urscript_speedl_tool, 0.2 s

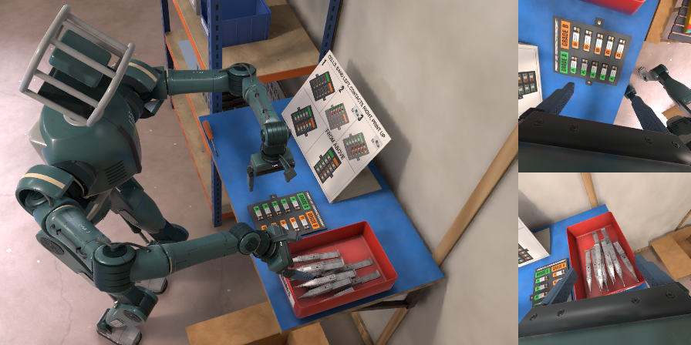R 181 1194 662, 74 66 15, 19 0 -98, 104. L 101 1217 920, 0 100 0, -94 0 -33, 104. Base. Camera 1378, 5 79 62, 100 -6 0

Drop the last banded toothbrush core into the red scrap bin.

speedl(in_tool([-0.008, -0.017, -0.083, -0.01, 0.02, 0.00]), a=5) # right
rq_move(0) # right
speedl(in_tool([-0.057, 0.049, -0.058, 0.03, 0.02, 0.00]), a=5) # left
rq_move(0) # left
set_base([0.000, 0.000, 0.00])
